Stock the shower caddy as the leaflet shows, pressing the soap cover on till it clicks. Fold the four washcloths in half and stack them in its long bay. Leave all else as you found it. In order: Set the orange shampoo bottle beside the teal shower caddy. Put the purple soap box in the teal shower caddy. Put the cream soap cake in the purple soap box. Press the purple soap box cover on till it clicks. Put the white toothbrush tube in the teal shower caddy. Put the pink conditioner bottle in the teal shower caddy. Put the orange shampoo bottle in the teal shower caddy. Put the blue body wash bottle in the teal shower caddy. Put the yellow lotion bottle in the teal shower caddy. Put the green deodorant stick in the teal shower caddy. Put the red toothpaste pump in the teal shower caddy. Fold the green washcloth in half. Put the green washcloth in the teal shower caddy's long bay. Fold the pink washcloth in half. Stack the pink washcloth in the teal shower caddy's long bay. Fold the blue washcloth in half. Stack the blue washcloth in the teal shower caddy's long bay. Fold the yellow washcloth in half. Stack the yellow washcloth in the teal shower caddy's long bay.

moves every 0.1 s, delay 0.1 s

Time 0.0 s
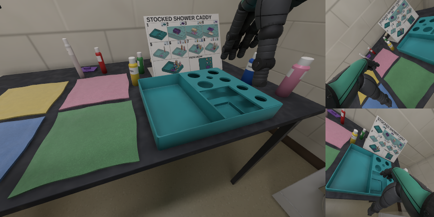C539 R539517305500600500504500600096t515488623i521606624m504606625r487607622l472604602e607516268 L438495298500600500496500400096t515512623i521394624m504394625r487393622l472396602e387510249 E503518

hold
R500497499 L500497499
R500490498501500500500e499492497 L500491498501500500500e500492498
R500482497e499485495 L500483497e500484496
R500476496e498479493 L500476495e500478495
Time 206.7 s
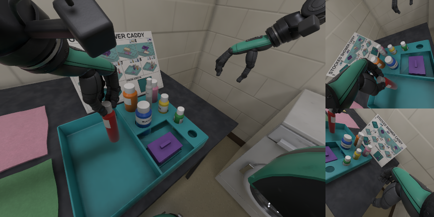C543 R570544352500600500415500553057t515511624i521582626m504583625r487583621l472585609e626514268 L484545301500600500471500404014t516469624i521441626m504440625r488446622l472444610e401506239 E474532

L550500499500511500500
L551500502500511500500
L552499505500511499500e534494529
L552499507500511499500e536495527
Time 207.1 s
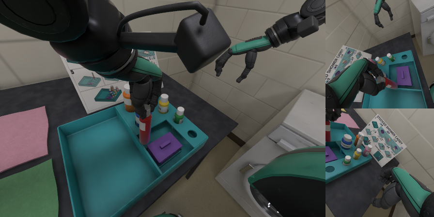C543 R570544352500600500415500553057t515511624i521582626m504583625r487583621l472585609e626514268 L506545302500600500456499410014t516469624i521441626m504440625r488446622l472444610e414503253 E474532

L550500510501511499500e538499526
L547500513501510499500e537501523
L544501515501509500500e537502520
L539502516501507500500e536503517
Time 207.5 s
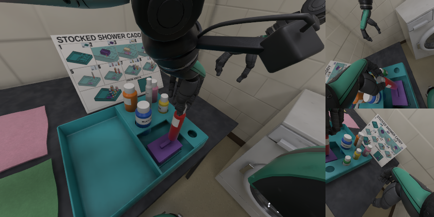C543 R570544352500600500415500553057t515511624i521582626m504583625r487583621l472585609e626514268 L527545307500600500443500418014t516469624i521441626m504440625r488446622l472444610e431503263 E474532

L534504515500506499500e530500511
L527503514500505499500e526496506
L520501512501504499500e519496503
L511501507
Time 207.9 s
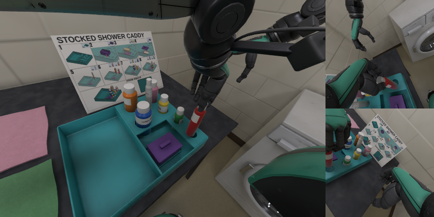C543 R570544352500600500415500553057t515511624i521582626m504583625r487583621l472585609e626514268 L539547313500600499436499423014t516469624i521441626m504440625r488446622l472444610e443502266 E474532

L503499503501501500500
L499499501
hold
L500500500500500499500
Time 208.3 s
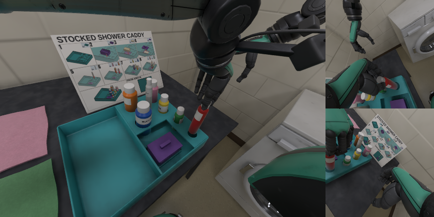C543 R570544352500600500415500553057t515511624i521582626m504583625r487583621l472585609e626514268 L540547314500600500436500423014t516469624i521441626m504440625r488446622l472444610e444502267 E474532

L499501500
L499503499500500498500
L499503499500500498500
L499503499500500498500
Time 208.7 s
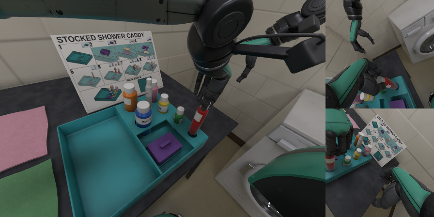C543 R570544352500600500415500553057t515511624i521582626m504583625r487583621l472585609e626514268 L540548314502600500436501423014t516469624i521441626m504440625r488446622l472444610e443503267 E474532

hold
hold
hold
L500500499
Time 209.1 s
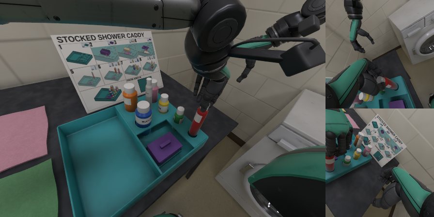C543 R570544352500600500415500553057t515511624i521582626m504583625r487583621l472585609e626514268 L540549314503600500436502423014t516469624i521441626m504440625r488446622l472444610e442504267 E474532

L500501499
L500502499
L500503500
L500504500
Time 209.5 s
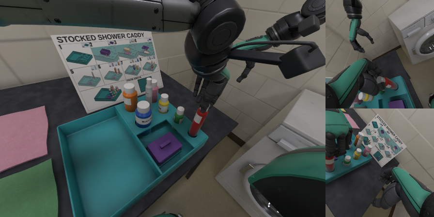C543 R570544352500600500415500553057t515511624i521582626m504583625r487583621l472585609e626514268 L540550314503600500436502423014t516469624i521441626m504440625r488446622l472444610e442504267 E474532

L500504499
L500504499
L500504500
L500503500
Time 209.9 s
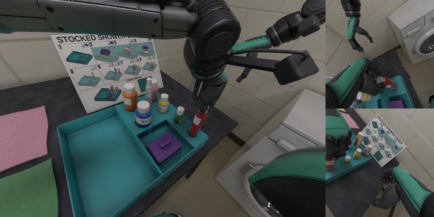C543 R570544352500600500415500553057t515511624i521582626m504583625r487583621l472585609e626514268 L540552313503600500436502423014t516469624i521441626m504440625r488446622l472444610e442505267 E474532

hold
hold
hold
L500503500
L500507500
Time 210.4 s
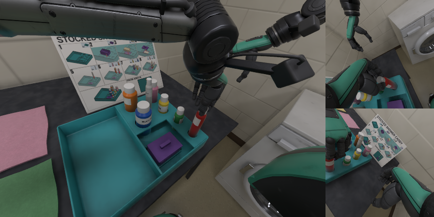C543 R570544352500600500415500553057t515511624i521582626m504583625r487583621l472585609e626514268 L540553314503600500436502423014t516469624i521441626m504440625r488446622l472444610e442505267 E474532

L499510499
L499512499
L499513500
L500512500e502501501
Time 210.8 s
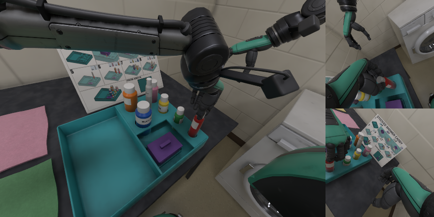C543 R570544352500600500415500553057t515511624i521582626m504583625r487583621l472585609e626514268 L540558313503600500436502423014t516469624i521441626m504440625r488446622l472444610e441507268 E474532

L500510499
L500508499
L500507500
L500505500
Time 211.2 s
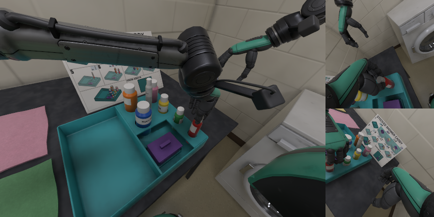C543 R570544352500600500415500553057t515511624i521582626m504583625r487583621l472585609e626514268 L540562313503600500436502423014t516469624i521441626m504440625r488446622l472444610e441508268 E474532

L500504500
L500503499
Lm500505498
hold
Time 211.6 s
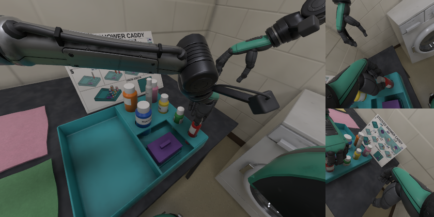C543 R570544352500600500415500553057t515511624i521582626m504583625r487583621l472585609e626514268 L540563313503600500436502423014t516469624i521441626m504440625r488446622l472444610e441508269 E474532

L500499500
hold
Lt502488496i499508497m500504499
Lt501496499i500503499m500501500
Lt500501500i500499500m500499500r500499500l500499500
